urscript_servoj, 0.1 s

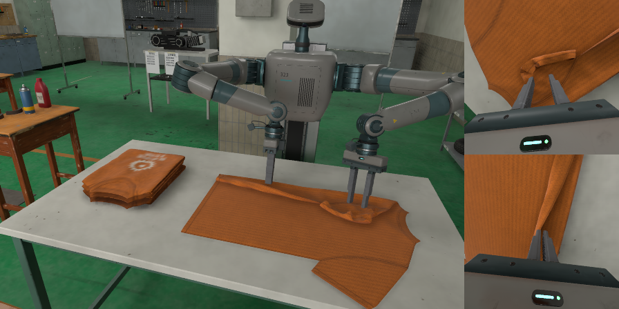R joints 97 20 -109 122 -104 75 15, 499 -38 49, 17 -1 -98, -98 0 -17, 6. L joints 101 52 -115 121 75 -68 40, 559 271 50, 20 -1 -98, -53 -84 -10, 40. Torso joints 654. Base. Camera 1552 116 627, -88 -25 -41, -28 96 1
servoj([1.6934, 0.3511, -1.9040, 2.1303, -1.8070, 1.3085, 0.2532]) # right
rq_move(243) # right
servoj([1.7613, 0.9024, -2.0137, 2.1193, 1.3136, -1.1868, 0.7022]) # left
rq_move(176) # left
set_torso([0.654])
set_base([0.000, 0.000, 0.0000])

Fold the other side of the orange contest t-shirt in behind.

servoj([1.6604, 0.3428, -1.9371, 2.1669, -1.9299, 1.3146, 0.3316]) # right
rq_move(239) # right
servoj([1.7135, 0.9067, -2.0181, 2.1634, 1.1956, -1.1787, 0.8696]) # left
set_base([0.000, 0.000, -0.0002])
